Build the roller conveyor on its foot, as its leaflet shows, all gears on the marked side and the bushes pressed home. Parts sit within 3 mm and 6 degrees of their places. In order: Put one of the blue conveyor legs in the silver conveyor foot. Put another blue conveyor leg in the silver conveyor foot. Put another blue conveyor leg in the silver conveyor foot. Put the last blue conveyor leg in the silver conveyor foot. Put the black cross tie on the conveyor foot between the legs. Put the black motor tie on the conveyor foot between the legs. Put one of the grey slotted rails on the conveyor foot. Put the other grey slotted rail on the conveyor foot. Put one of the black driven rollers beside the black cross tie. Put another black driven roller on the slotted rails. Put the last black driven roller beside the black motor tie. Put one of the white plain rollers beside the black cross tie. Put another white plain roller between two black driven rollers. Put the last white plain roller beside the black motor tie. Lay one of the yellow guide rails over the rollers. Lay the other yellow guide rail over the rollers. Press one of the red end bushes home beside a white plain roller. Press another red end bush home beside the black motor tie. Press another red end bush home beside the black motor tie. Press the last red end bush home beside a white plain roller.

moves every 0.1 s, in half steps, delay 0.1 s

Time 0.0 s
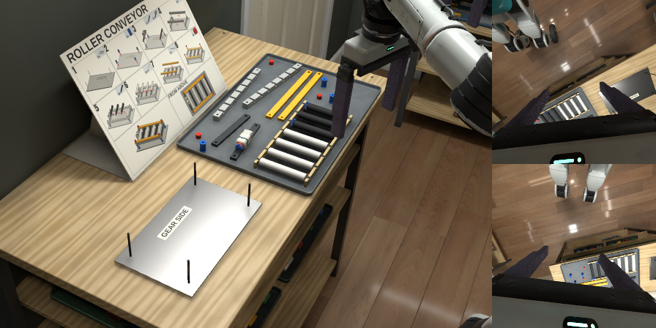C540 R615660555500600500424500435128e685605579 L557669485500600500424500435128e577605413

hold
B505500497
B517500489
B532499479
B545499470
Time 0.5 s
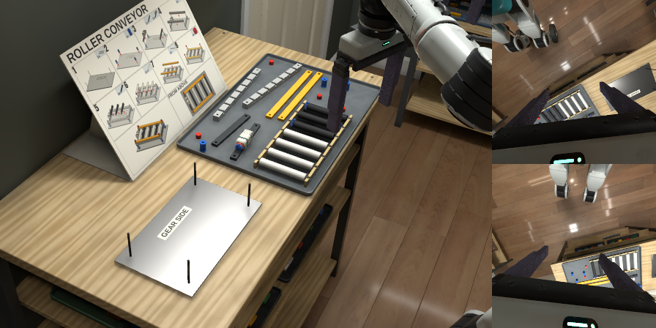C540 R614660560500600501422500437128e684605582 L555668491500600501423500437128e575605416

L498502507 B552499465
B554498464
R502500499 B550498467
B541499473
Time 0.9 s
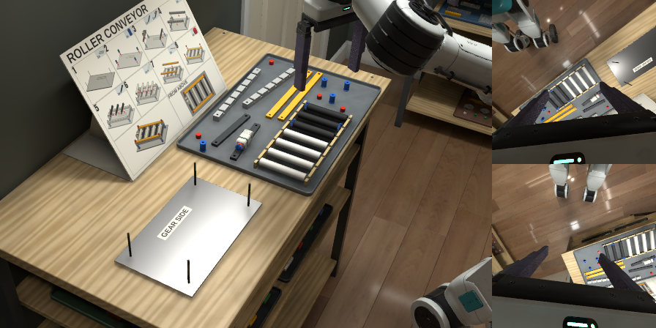C540 R608660590500600500416500446128e681605604 L542669528500600500416500446128e552604454

B527500481
L500498494 B511500492
L502498493
R501496496
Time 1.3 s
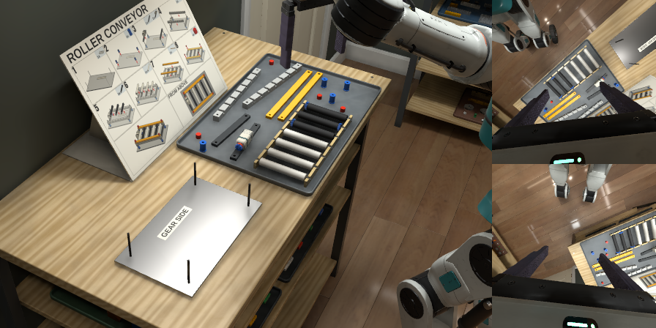C540 R608660598500600500414500449128e681605610 L539669539500600500414500449128e546604464

hold
hold
hold
hold
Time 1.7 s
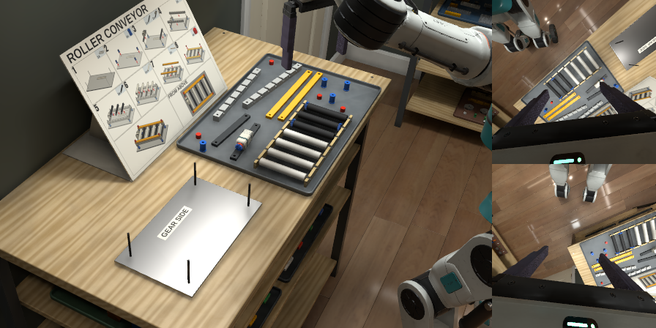C540 R608660598500600500414500449128e681605609 L539669538500600500414500449128e547605463

L487510498500500500460
L472522497500500500460
L446542495500500500460
L424558494
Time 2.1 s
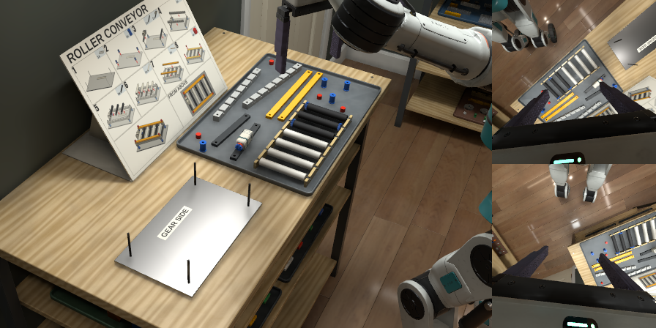C540 R608660598500600500414500449128e681605609 L535672538500600500414500449118e546606463

L408570491500500500460
L401576489501500502460
L399576490501500502460
L398576492501500502465
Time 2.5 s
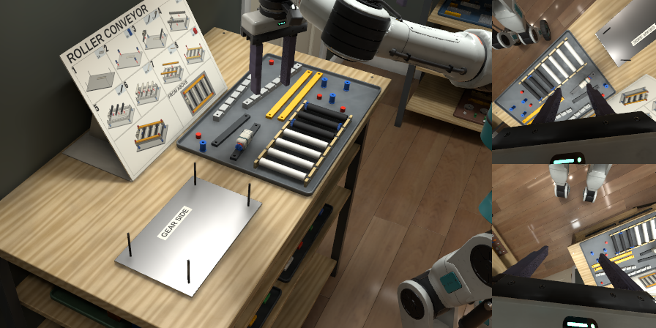C540 R608660598500600500414500449128e681605609 L515688536501600500414501449052e542612466

L398578492
L398576492
L404572492
L415566493
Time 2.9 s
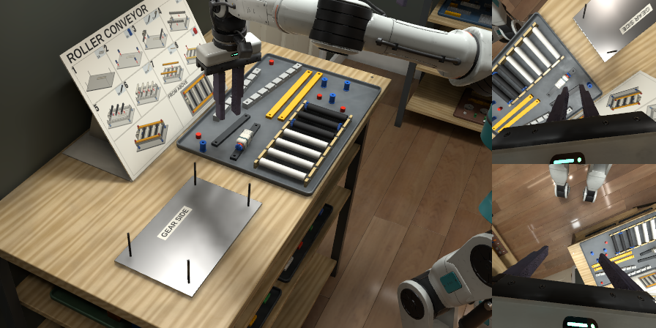C540 R608660598500600500414500449128e681605609 L493705533501600499414501449028e539616476

L437548496
L462530500
L482512502
hold
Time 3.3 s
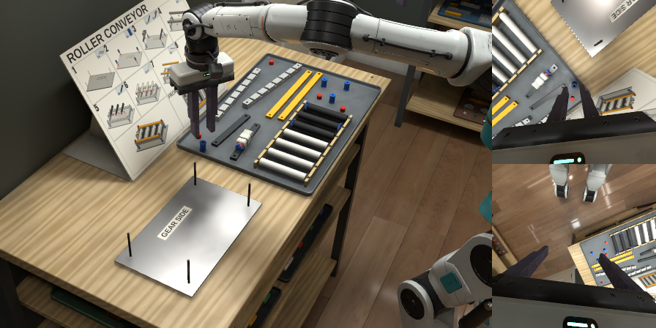C540 R608660598500600500414500449128e681605609 L481714532501600500414501449028e536623487

hold
hold
hold
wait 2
L504518499
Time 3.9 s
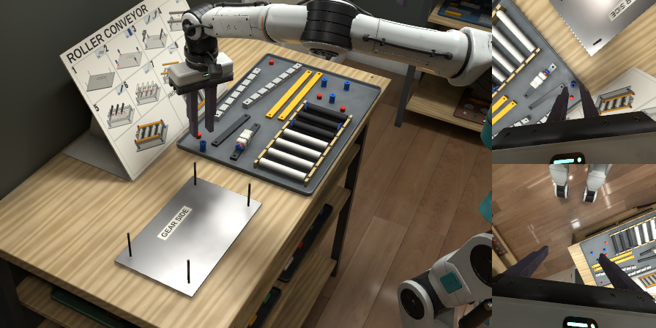C540 R608660598500600500414500449128e681605609 L481714532500600500414500449028e536623487

L505536496
L503544497e499508511
L502540499e499508515
L500524500e499508509
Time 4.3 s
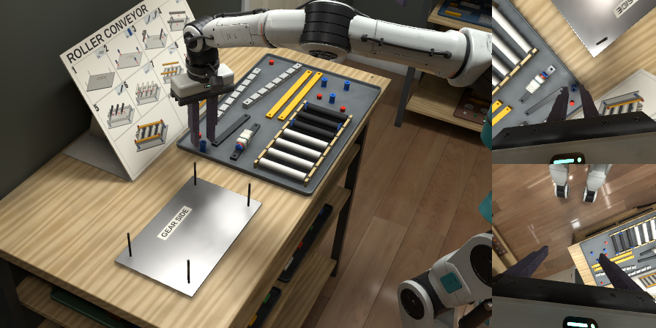C540 R608660598500600500414500449128e681605609 L481722532500600500414500449028e536625488

Le500504500
hold
hold
L500500500500500500472
hold
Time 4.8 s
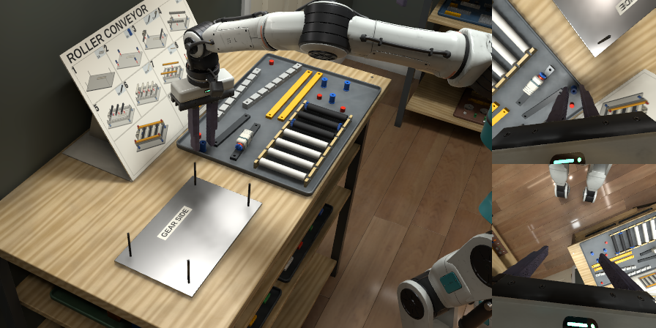C540 R608660598500600500414500449128e681605609 L481724532500600500414500449028e536626489

hold
hold
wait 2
L500498500
L500488500
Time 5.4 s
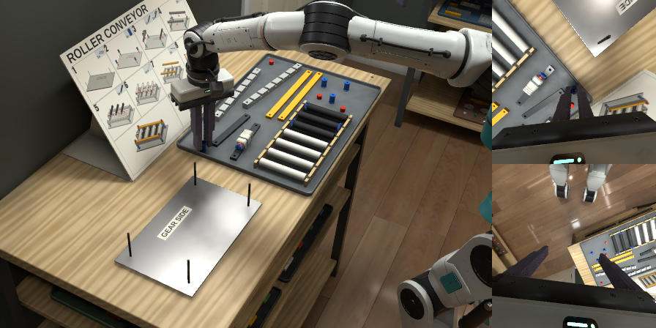C540 R608660598500600500414500449128e681605609 L481724532500600500414500449015e536626489

L499474498
L501452496
L500430487
L494426451
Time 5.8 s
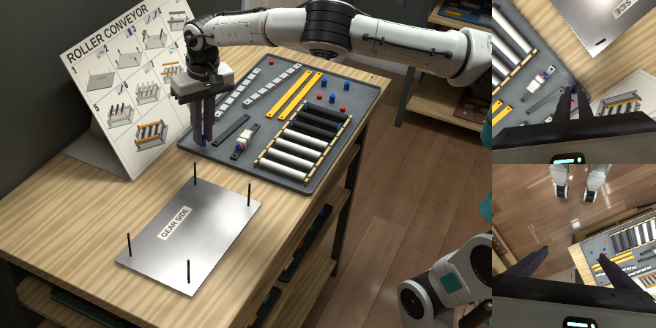C540 R608660598500600500414500449128e681605609 L481718531500600500414500449015e536623487

L488438413
L486462395
L488484394
L492498420e509516446
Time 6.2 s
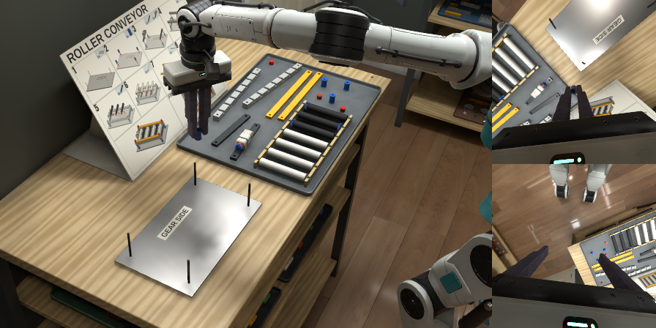C540 R608660598500600500414500449128e681605609 L479704515500600501414500449015e538620471

L494502451
L496502476
hold
hold
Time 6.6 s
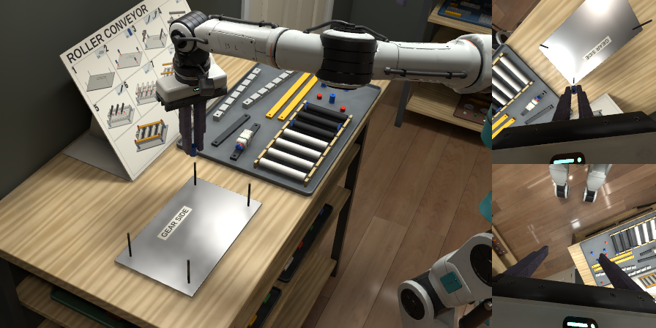C540 R608660598500600500414500449128e681605609 L478704503500600500414500449015e540623463

hold
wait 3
L504504494
L507508489
L505510490
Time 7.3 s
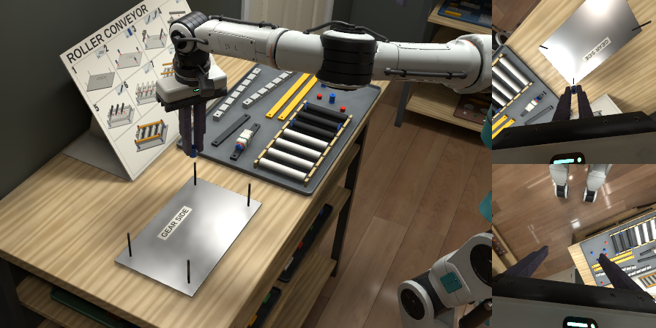C540 R608660598500600500414500449128e681605609 L478704503500600500414500449015e540624462

L503510495
L501514497
L500516500
L500520500
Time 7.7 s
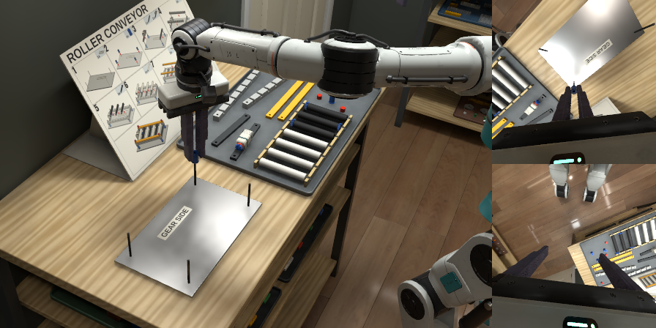C540 R608660598500600500414500449128e681605609 L479707501500600500414500449015e540626460

L500526500
L500538500
L500546500
L500546500
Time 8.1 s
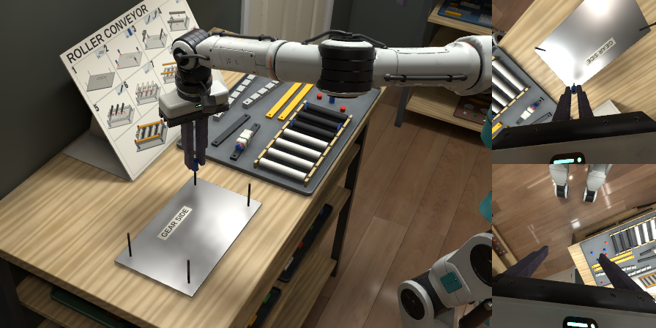C540 R608660598500600500414500449128e681604609 L479713501500600500414500449015e540627462

L500542500
L500530500
L500518500
L500508500
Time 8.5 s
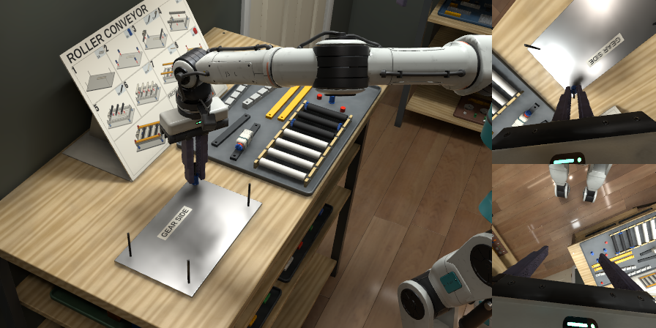C540 R608660598500600500414500449128e681604609 L479722501500600500414500449015e539628464

hold
hold
L500502500500500500513
hold
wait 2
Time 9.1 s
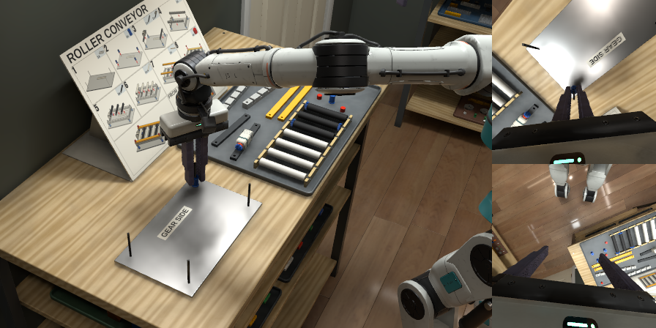C540 R608660598500600500414500449128e681605609 L479723501500600500414500449016e539628465

hold
hold
L500490500
L500474500
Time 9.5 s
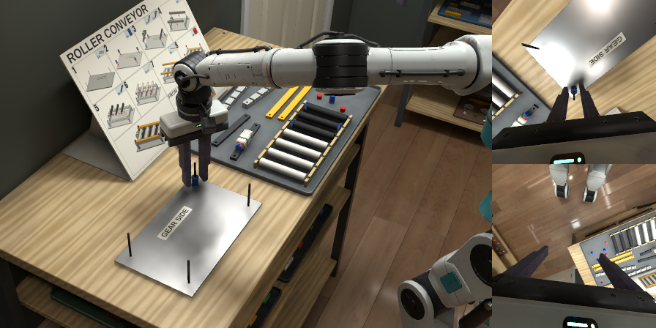C540 R608660598500600500414500449128e681605609 L479723501500600500414500449028e539628464

L500448500
L500416500
L503398503
L512398511
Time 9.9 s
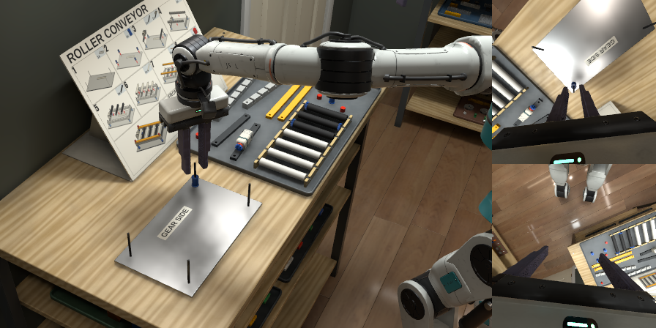C540 R608660598500600500414500449128e681605609 L479712501500600500414500449028e540627461

L518422517
L524460521
L521488518
hold
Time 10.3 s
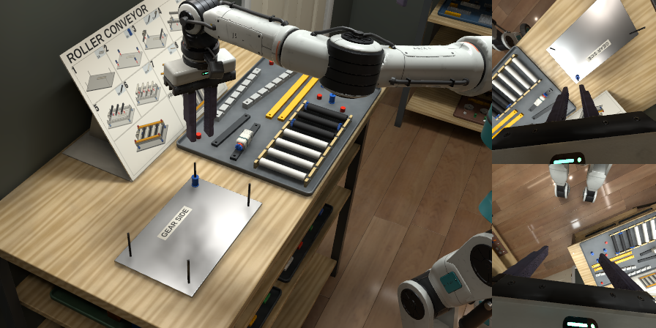C540 R608660598500600500414500449128e681605609 L483695505500600500414500449028e542624458

hold
hold
hold
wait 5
L501500497500498500500e502494499
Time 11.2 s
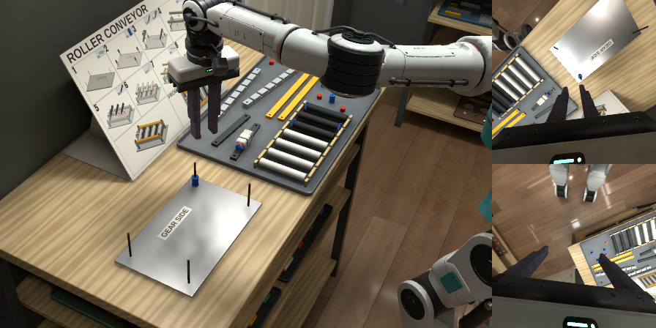C540 R608660598500600500414500449128e681604609 L484695506500600500414500449028e542623458

L503502495
L504502492500498500500
L505502490499496498500e505504490
L504504488499494498500e504500492
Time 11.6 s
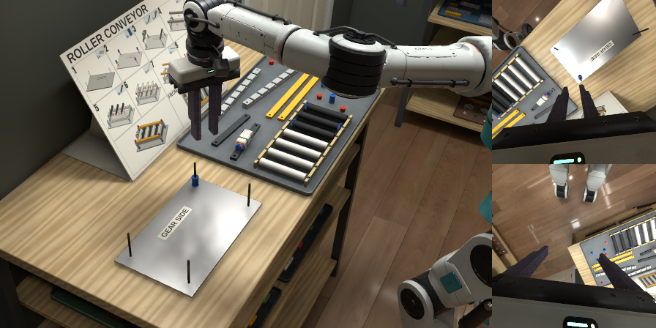C540 R608660598500600500414500449128e681605609 L484695505500600500415500448028e542624457

L504504488e506502487
L509508489501496497500e506508485
L511510488501494497500e504512486
L511512490501494497500e506510485
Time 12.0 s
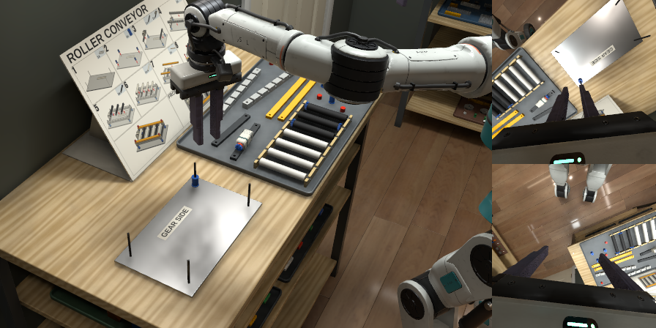C540 R608660598500600500414500449128e681605609 L485696502501600500417501445028e543625455

L512512492501494497500e502512489
L515512495501494496500e504514488
L518516498501494496500e501516491
L520518502501496496500e503516491
